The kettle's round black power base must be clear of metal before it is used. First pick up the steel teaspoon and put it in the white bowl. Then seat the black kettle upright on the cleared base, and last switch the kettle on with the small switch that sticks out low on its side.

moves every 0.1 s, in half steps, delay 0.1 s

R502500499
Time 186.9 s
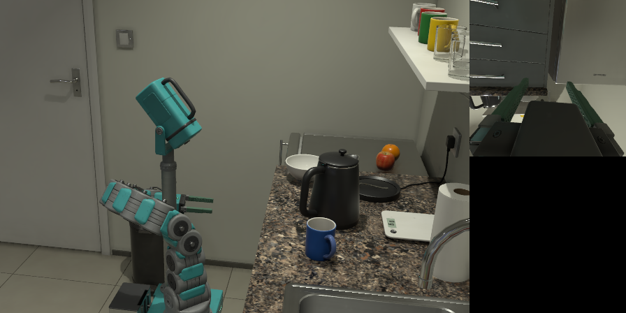C521 R485743745600507498502500600080e401709695

R502492499
R501478497e500480500
R501464497e498464501
R501458497e497458504
R502460499e497460504
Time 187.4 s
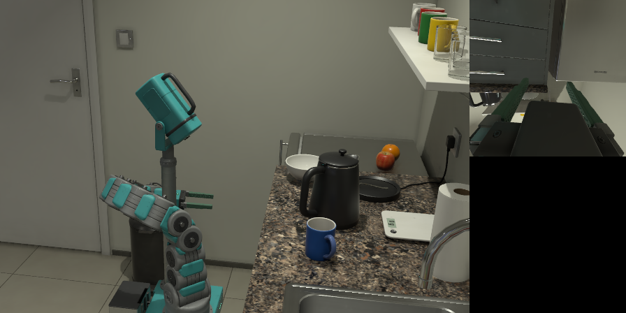C521 R485737745600507498502500600080e401705695

R502470499e497470504
R501486497
R499496498
hold
hold
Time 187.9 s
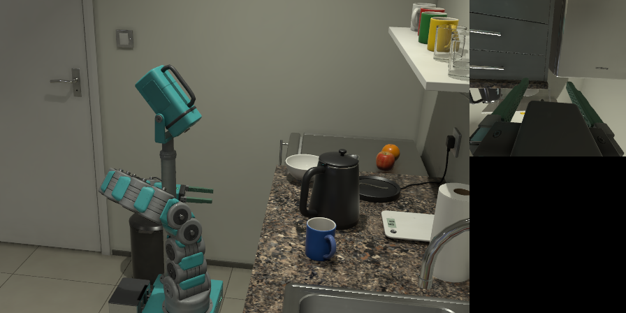C521 R485732745600507498502500600080e401698695

hold
R486488503505496502460
R468474508514492504460
R451462510519488506460
R440454514523484506500
R428446518528480506500
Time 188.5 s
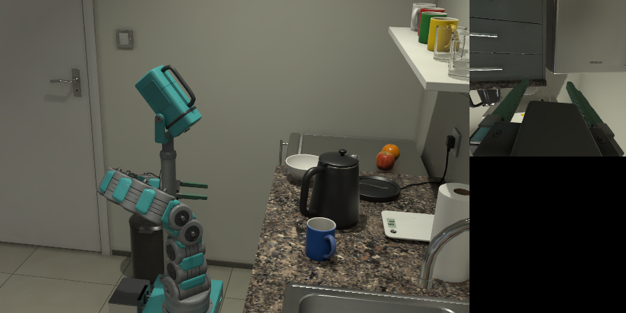C521 R478727747599510504497491600080e400695689

R421440517528478506460
R420438515528478506468
R417436515529478507500
R418436512529478507500
R417436510528476506500
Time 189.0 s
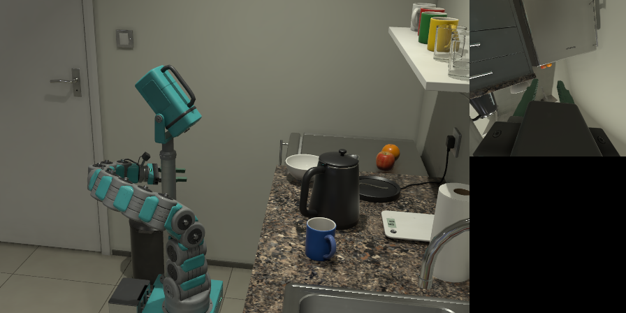C521 R456711751596513527479465591035e398691674

R420434507528474506500
R423432505528474506500
R424430502528474506500
R426430501528474506500
R429428499526474506500
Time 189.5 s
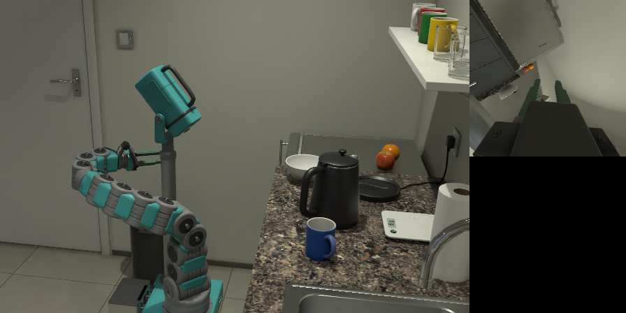C521 R433693753586509551463442572030e397690662

R430426496526472506500
R435424494526472506500
R438420490526472506500
R443420487524472507500e514486467
R449420484524472507500
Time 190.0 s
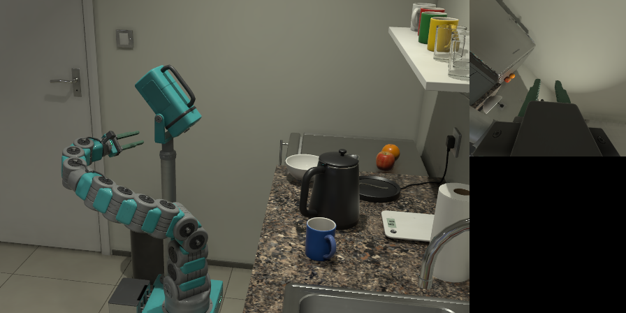C521 R414673752570500571453424546030e399688653

R451420481525472509500
R456418476525472509500
R463414472525472509500
R466410466527472508500
R470410461527472508500
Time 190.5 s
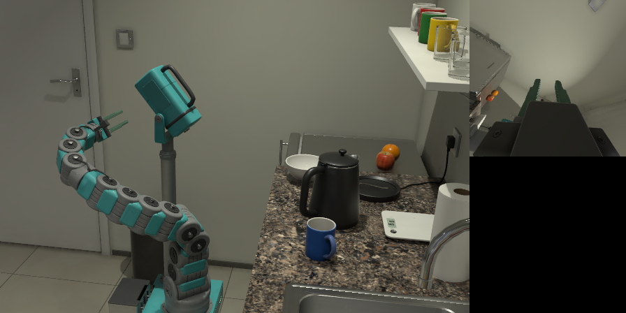C521 R401651746550488585453413515030e403684645

R474408460527472508500
R483404455526474511500e530484468
R486404453526474511500e529486469
R490406451526474511500e522494468
R494404446528474510500e517496468
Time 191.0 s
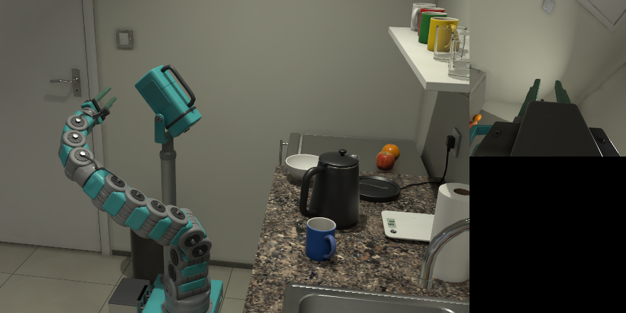C521 R394625734531471591463409483030e410679636

R502402444529476512500
R507402444527476513500
R515404442527476513500
R523406438530478514500
R533410439527480513500
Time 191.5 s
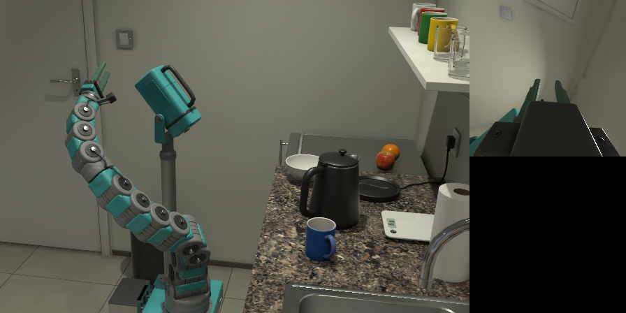C521 R395599719515452586481413455030e416675629

R544416443525482514500
R558420442526484515500
R567428446524488515500
R578436451522490516500
R588444453521490518500e524492478
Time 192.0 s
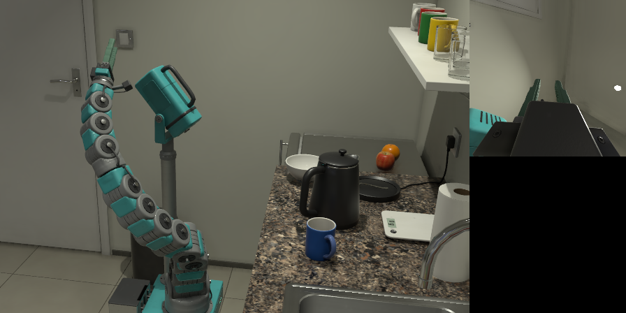C521 R407577703510435575500424435030e423671622

R597456457520494521500e516498480
R605468467519496524500
R611482475517498527500
R613490474517500527500
R617498481514504531500
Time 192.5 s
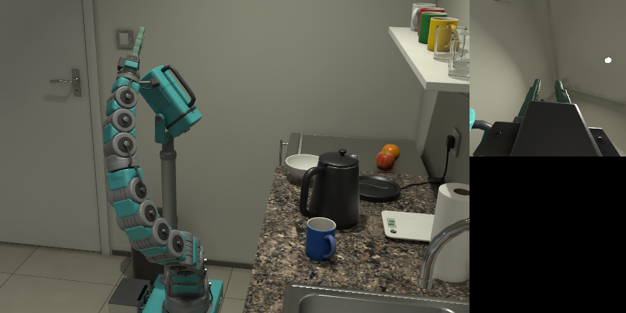C521 R433566692520426564519439423030e427670617

R617506485512506532500
R616512484512506532500
R620518486512508535500
R619526493510510536500
R617532494508510536500e488490529
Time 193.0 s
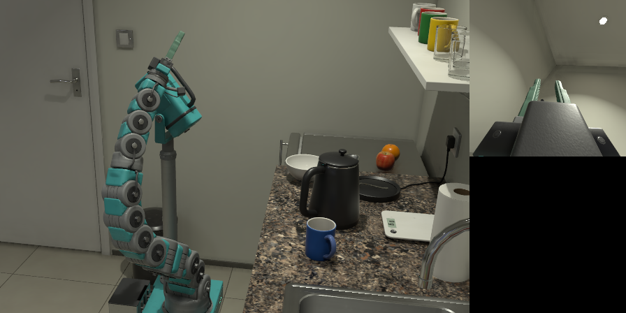C521 R464568687542428554531455416030e422670618

R614536494508512536500e494488531
R615540495508512536500e493484538
R613546499508512536500e493482542
R611550500506514537500e500482543
R609554501506514537500e507480546
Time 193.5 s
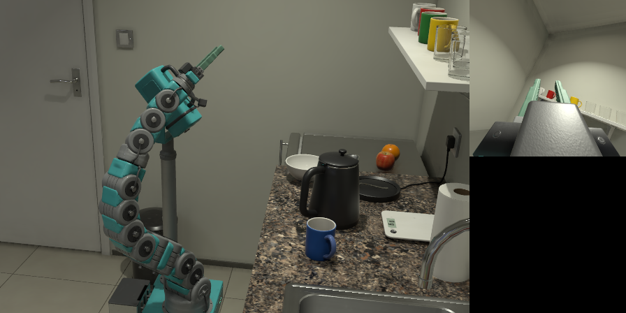C521 R494578686568442545535472411030e422666626

R606558500505514536500e511480546
R605562501505516536500e515478546
R603564502505516536500
R601566503505516538500
R598568502505514538500
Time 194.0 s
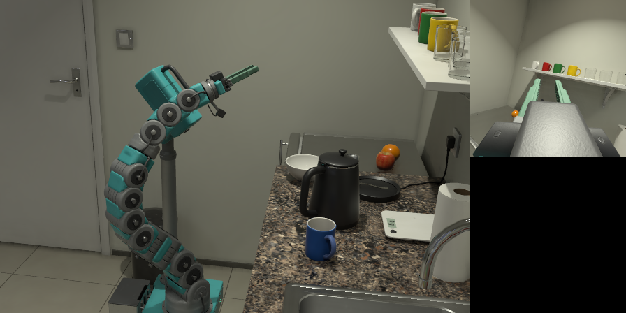C521 R522593686588465533530488406030e426661637

R596568501504514537500
R597570503503514535500
R595574504503516535500
R595574504501516536500
R592574503502514538500
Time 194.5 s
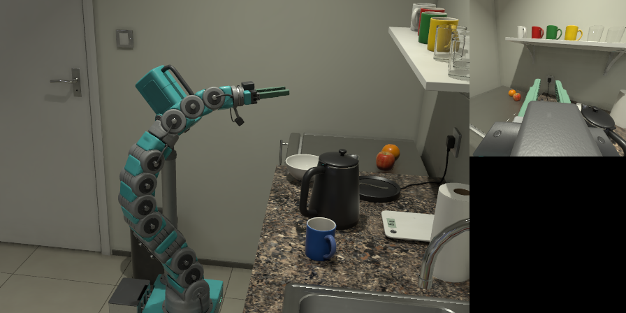C521 R548612686598495521521500402030e438653648

R590574502503514535500
R590578502501514536500
R585576502500514534500
R583576503500514534500e592486541
R583580503500514534500
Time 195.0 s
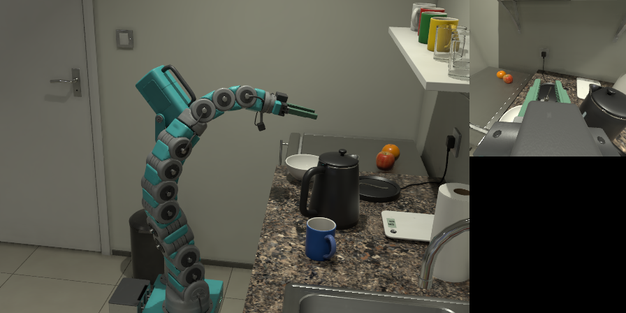C521 R572632687596528509508505400030e459647660

R582576504499512532500
R580578505499512532500
R578578502498512530500
R575578501497512529500
R571574501498510526500
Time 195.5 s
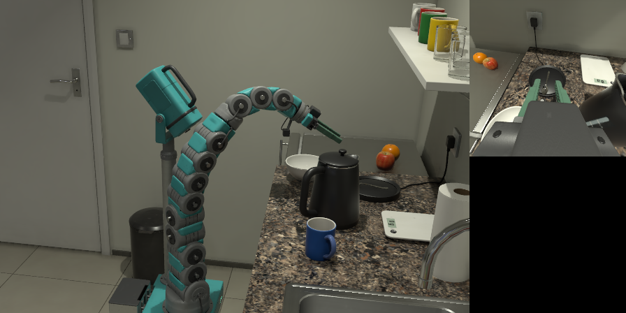C521 R594654689583556499495505400030e487646672

R564570500498510526500
R556564499498508522500
R550558501498506517500
R538542500499506514500
R525528500498506510500
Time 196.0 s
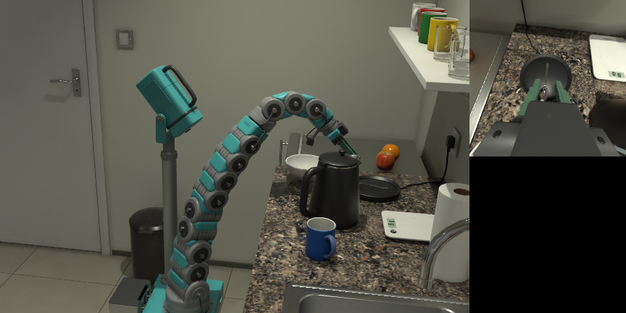C521 R611673690567574492487501401030e514652684

R512514501
R498504496500500500500
R496498497
hold
hold
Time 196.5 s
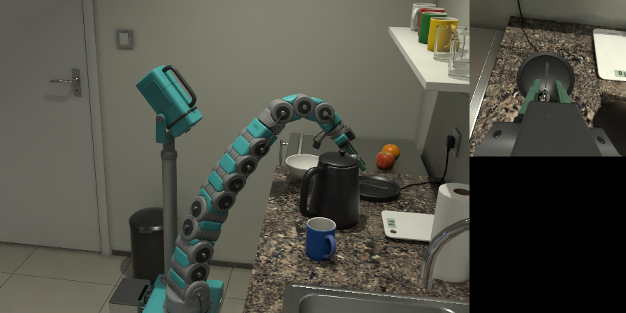C521 R615677690563577490485500401030e520655687

R504504498
R510510497501500502500
R519520497500500504500
R528530497500500504500
R534538496500500504500
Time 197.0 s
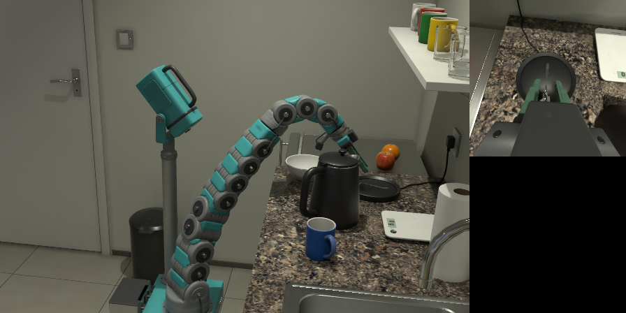C521 R618679689562578491485500401030e523656688

R531538495500502504500
R525536496500502504500
R516532496502500504500
R508526498502500504500
R502518499501500502470
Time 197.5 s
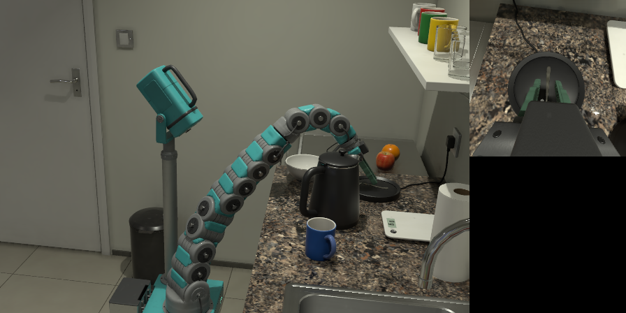C521 R626690689558581490484500401030e532661689

R500512500
R496506497501500502500
R496500497
hold
hold
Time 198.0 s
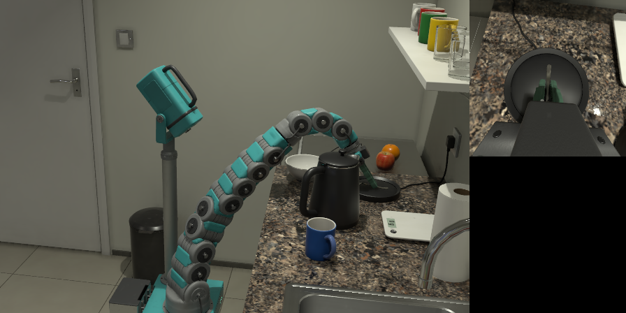C521 R626694689556582491484500401007e532662688

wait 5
R496496497
hold
hold
hold
R496492497499500498500
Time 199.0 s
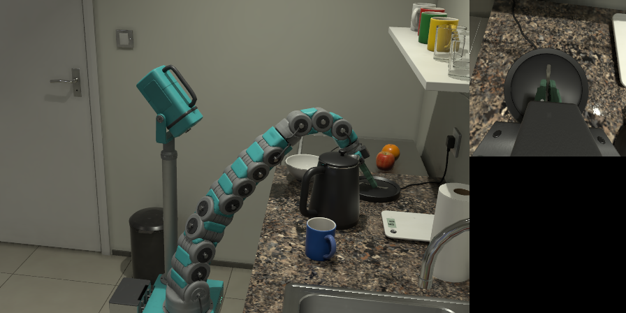C521 R626693689556582491484500401006e532662688

R495484498
R489472501500498496500
R484462504501496493500
R472448506504494491500
R461436512510492488500
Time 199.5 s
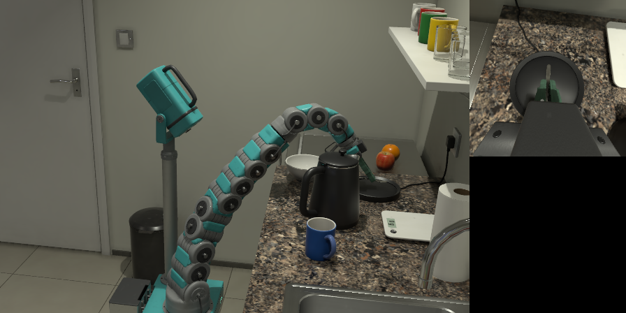C521 R623687690560580492486501401006e529660688

R450432520512488484500
R438434528514484484500
R426438535518482483500
R421444540520482482500
R417460544520482482500
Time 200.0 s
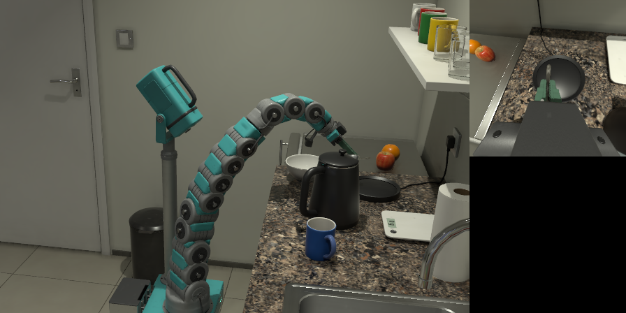C521 R608670697572569510500514401006e508651677

R413476546519482485500
R414492548518482486500
R418502546516484487500
R430512539513486491500
R446516531510488493500
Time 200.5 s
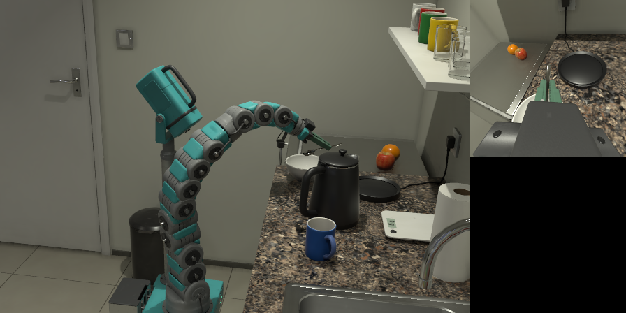C521 R585666710579554530517528406006e482649663

R464514522507492496500
R479510511504496498500
R490506503
hold
hold
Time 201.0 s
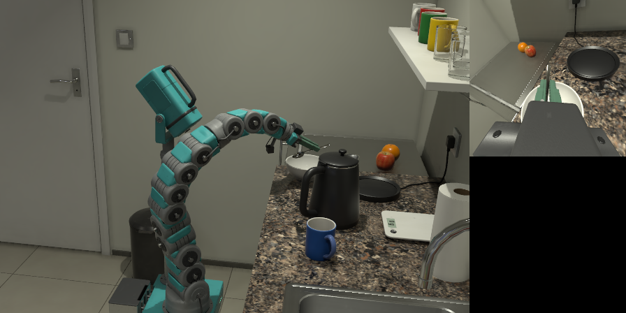C521 R578669714579550536522531408006e473651659

hold
hold
hold
R502500499
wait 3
R499504498
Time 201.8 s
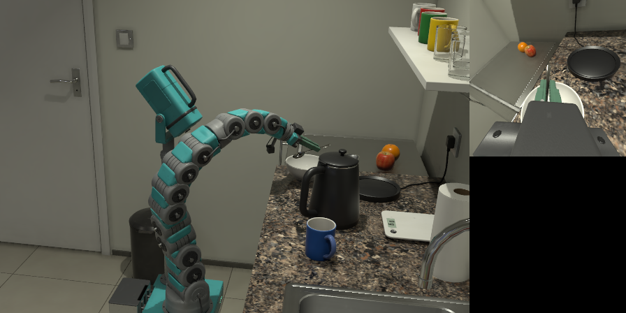C521 R579669714579550536522531408006e473651659

R499512498
R499524498
R499534498501498502500
R499542498501498502500
R499544498
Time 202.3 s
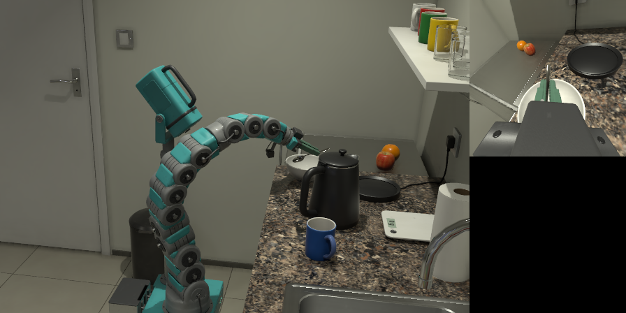C521 R578674714579550536522532408006e472653658

R499534498
R498526496500500500519
R499516498
R499506498
R501502497
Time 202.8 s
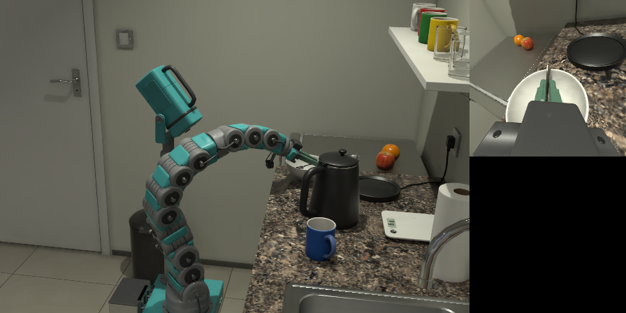C521 R578683715579549536523532408010e471655658

hold
hold
hold
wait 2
R499492498
R498482496
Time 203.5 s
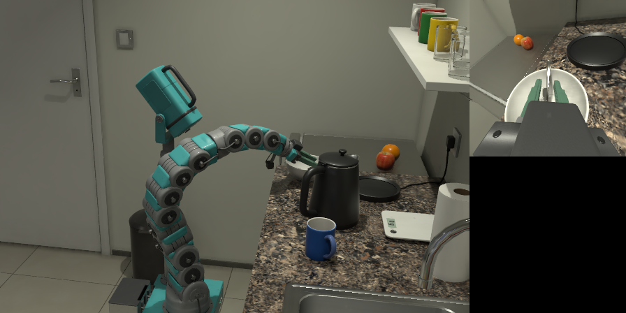C521 R579684714579550536523532408025e471656658

R495470496
R494466494e499494494
R495480496499502498500e504498486
R498494496e510504481
Re515506481
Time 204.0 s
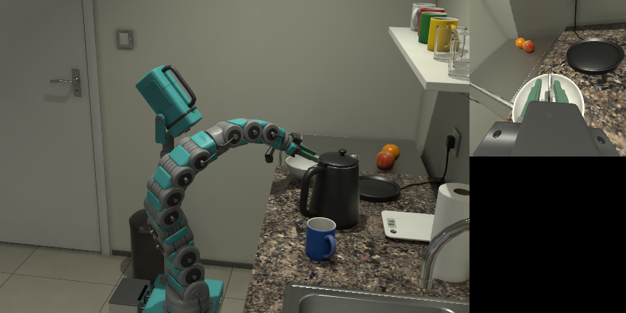C521 R578677714579549536522531408025e472654656

Re515506481
R499496498502500499540e515506481
R488484486501504497540e492502484
R471468470501508493540
R451466454502512490540
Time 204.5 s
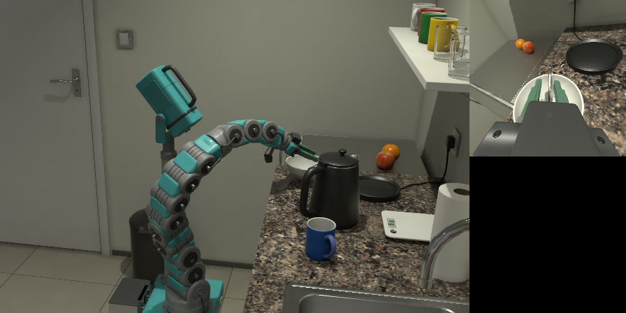C521 R577676713580548535521531408025e474656651

R438478443501516488540
R428488437500520484540
R423494432502520483539
R423504428503520485500
R425508427506520486500
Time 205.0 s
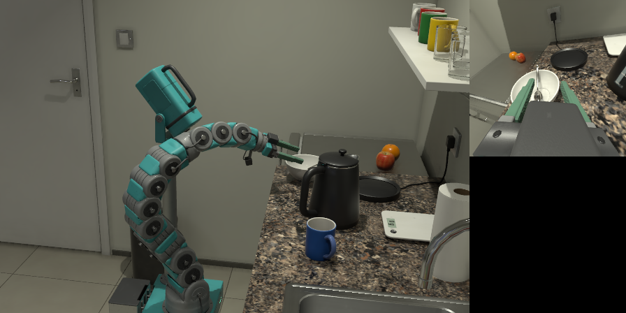C521 R559671697591535522511530405059e446659649

R427510428506518486500e393552496
R429512427506518486500e401556494
R438510422510520488500
R447514417510522490500
R457508412510524493500
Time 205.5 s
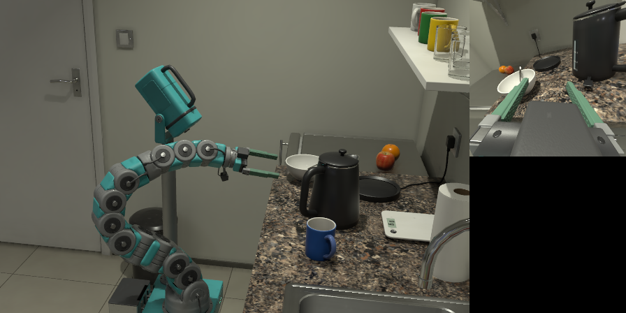C521 R539673677598519506498536407080e416674650

R472506409512526496500
R489502411515528499500
R504498414516530500500
R519492422516532500500e541482462
R527488431516534500500e552470486
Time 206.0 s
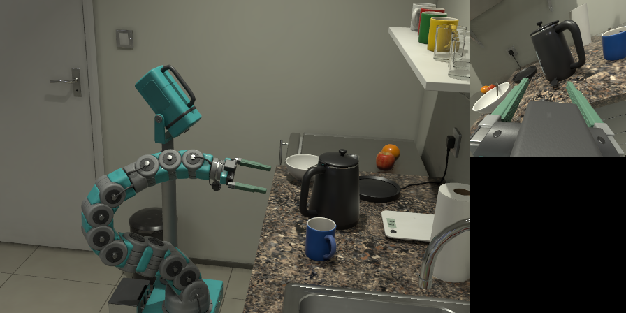C521 R532674653598515484479548415080e409681642

R532488445514536501500e550462521
R530488454514538501500e547456550
R529488462513538502500e546452566
R530486468510538502500e553450574
R532488474510538502500
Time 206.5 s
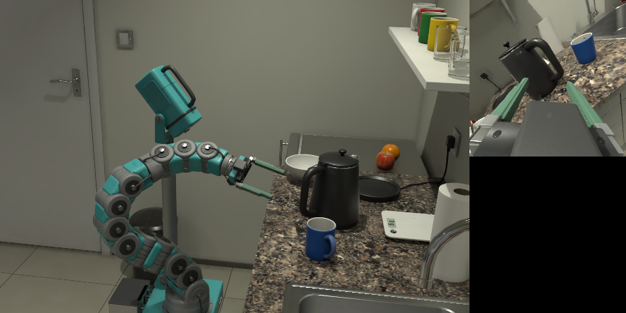C521 R538671638588520457454559433080e423671645

R532492479511536503500
R528490480509536504500
R527490483508536502500
R526492486508536502500
R526492489508534502500e582472552
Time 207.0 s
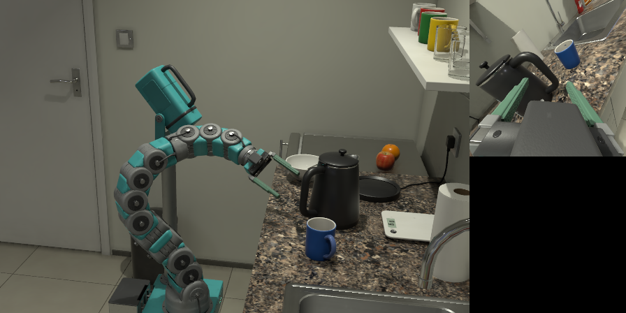C521 R546668632568528432433562459080e441659663

R521494489505530502500e573478540
R519496492505524502500
R512496493503518501500
R509498495500512500500
R504498495500506500500
